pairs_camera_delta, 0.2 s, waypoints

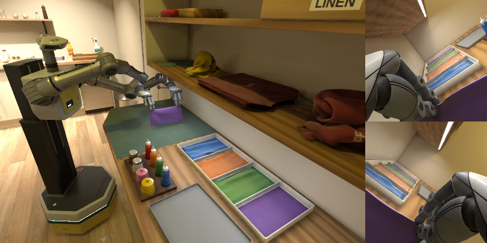R -211 -81 1340, 26 96 3, 49 -11 -86, 0, tips 18 46 133, 26 59 135, 6 57 134, -11 46 60. L -35 -121 1422, 23 97 2, -44 9 89, 0, tips 17 -43 136, 27 -55 136, 5 -53 136, -11 -47 60. Base. Camera 699, 2 -89 -46

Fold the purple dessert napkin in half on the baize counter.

R: position x=+0 y=+0 z=+0 thumb thumb_x=+1 thumb_y=+12 thumb_z=-5 index index_x=-2 index_y=-7 index_z=-3 middle middle_x=+0 middle_y=-4 middle_z=-2 ring ring_x=+0 ring_y=-1 ring_z=+0 | L: position x=+0 y=+0 z=+0 grip=+1 thumb thumb_x=+3 thumb_y=-22 thumb_z=-8 index index_x=-4 index_y=+10 index_z=-4 middle middle_x=+0 middle_y=+8 middle_z=-5 ring ring_x=+0 ring_y=+1 ring_z=+0 | base forward=+0 left=+0 turn_left=+0.0
